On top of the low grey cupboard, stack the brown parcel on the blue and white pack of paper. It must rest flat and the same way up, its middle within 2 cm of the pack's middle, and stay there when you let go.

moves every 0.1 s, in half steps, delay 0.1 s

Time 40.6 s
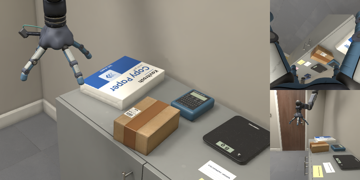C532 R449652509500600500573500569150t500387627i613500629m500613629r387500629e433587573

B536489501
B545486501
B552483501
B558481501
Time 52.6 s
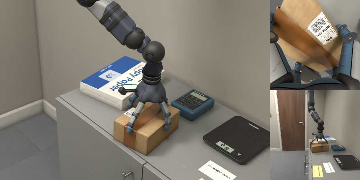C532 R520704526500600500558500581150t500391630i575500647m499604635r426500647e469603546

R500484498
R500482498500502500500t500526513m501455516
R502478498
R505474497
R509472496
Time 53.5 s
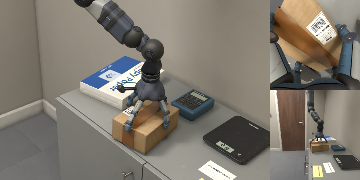C532 R520701527500600500559500581150t500391630i575499647m500604635r426499648e467603547

R507450497
R509460496
hold
R504480499
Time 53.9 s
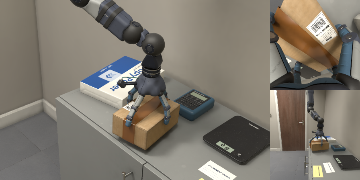C532 R520697526500600500559500581150t500391630i575499647m500604635r426499648e464603548

hold
hold
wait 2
R507480497
R509482496
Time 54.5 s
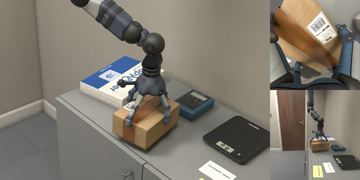C532 R520697527500600500559500581150t500391630i575499647m500604635r426499648e464603548

hold
hold
hold
R504470499
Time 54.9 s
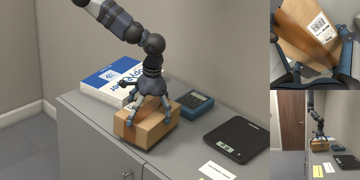C532 R520697526500600500559500581150t500391630i575499647m500604635r426499648e465603547

R506458499
R506450499
R504448501
R502446509
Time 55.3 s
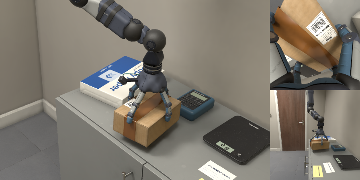C532 R520692527500600500559500581150t500391630i575499647m500604635r426499648e462604549

R500450518
R498458530
R492466541
R489472555
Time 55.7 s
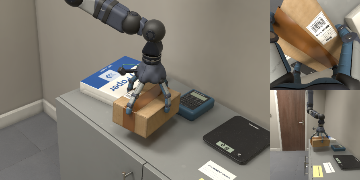C532 R519687532500600500559500581150t500391630i575499647m500603635r426499648e457604551

R486476567
R484482576500498500500
R481484584
R480482588
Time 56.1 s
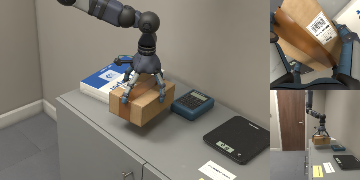C532 R514686547500600499559501581150t500391630i575499647m500603636r426499648e450604552

R480482588
R482482588
R479482590502498500500
R479480592
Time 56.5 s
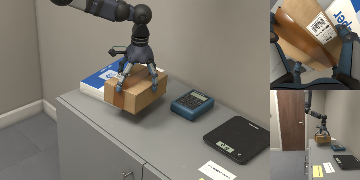C532 R509687565500600499559501581150t500391630i575499647m500603636r426499648e447604550

R479480590
R481482590
R481482590
R483480584
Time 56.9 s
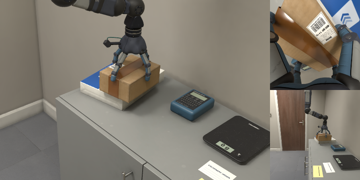C532 R503688584500600499558501581150t500391630i575499647m500603636r426499648e451604550

R485480574502498500500
R489480563
R491480553
R495478542
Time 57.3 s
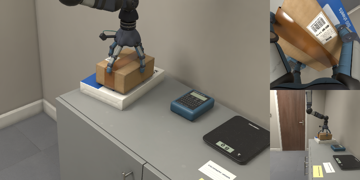C532 R499688598500600499558501582150t500391630i575499647m500603636r427499648e455604554

R497478532
R502478521
hold
hold
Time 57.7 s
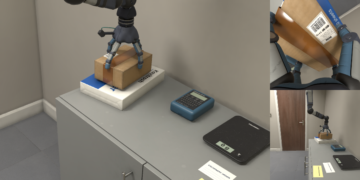C532 R498688604500600500558500582150t500391630i575499647m500603636r426499648e457604556

hold
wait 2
R503478505
R502478509
R502478509
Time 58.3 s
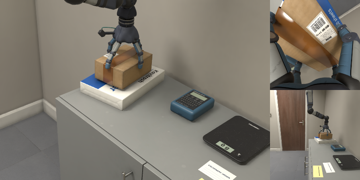C532 R498688604500600500558500582150t500391630i575499647m500603636r426499648e457604556

hold
R503478505
hold
hold
R503482505
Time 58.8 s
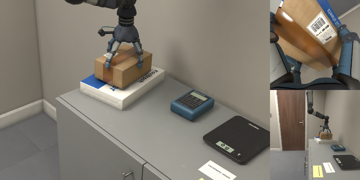C532 R498688604500600500558500582150t500391630i575499647m500603636r426499648e457604556

R503490505
R503496505
R504496503
R504494503
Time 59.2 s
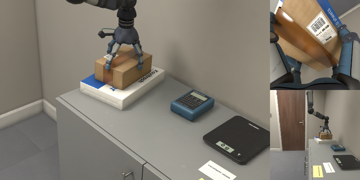C532 R498690605500600500558500582150t500391630i575499647m500603636r426499648e457604557

R504498503
R504502503
hold
R502500500
hold
Rt500525513i448502497m500458514r551502496
R502520500t500512507i475501502m500481509r525501502
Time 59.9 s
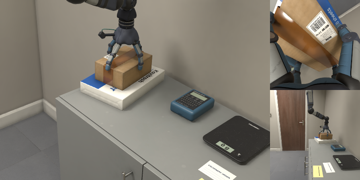C532 R498690605500600500558499582150t500390629i575498647m500603636r426498648e458604557

Rt500500499i500500501m500500501r500500501
R500516498t500501500i500501500m500501499r500501500
R498512498t500501500i500501500m500501499r500501500
R498504498t500501501i499501501r500500501
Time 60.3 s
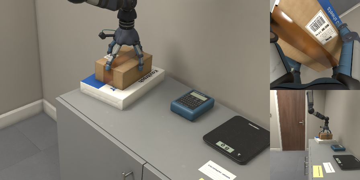C532 R498691605500600500558500582150t500387627i578498647m500605634r424498647e459604558

R498500498t500499500i500500501m500501500r499500501
R498492498t500497498i505501501m500504498r494500501
R498480498t500499498i514502496m500508495r487501496
R497464495t500500499i520502491m500508495r481502492
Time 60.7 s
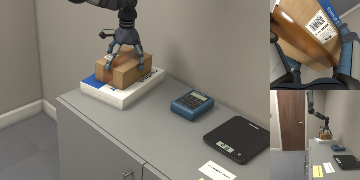C532 R499689606500600500558500582150t500386627i582498647m500608633r420498648e458604557

R497450495i521501487r478502487
R497442495t500498499i518500488r480501488
R496438497t500499499i516500489r483500489
R496446497m500499500r487500491
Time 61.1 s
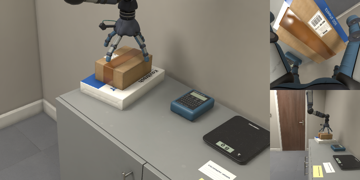C532 R499678605500600500558499582150t500387627i606500634m500615628r395500635e456604554

R496460497i506500496r493500495
R497478495
R498492498r499500499
hold
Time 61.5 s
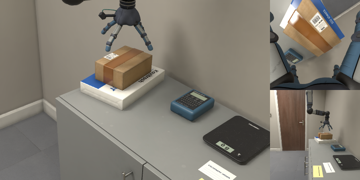C532 R498670605500600500558500582150t500387627i614500629m500612630r386500629e455604554

R500500500
hold
hold
R498500498
R497500495
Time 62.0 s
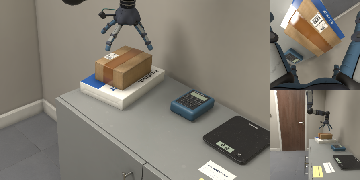C532 R498670605500600500558500582150t500387627i614500629m500612630r387500629e455604554

R497500495
hold
R500500500
hold
